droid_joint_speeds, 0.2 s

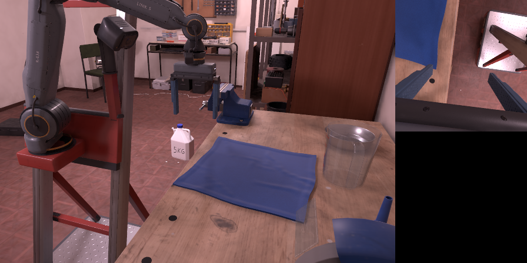R joints -110 8 104 0 68 110, -86 472 976, 0 0 -100, 0 -100 0, 128. Torso joints 480. Camera 762 770 1301, -87 -30 -40, -32 95 -1

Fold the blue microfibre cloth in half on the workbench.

[0.00, 0.00, 0.00, 0.00, 0.00, 0.00, 0.00, 0.000]
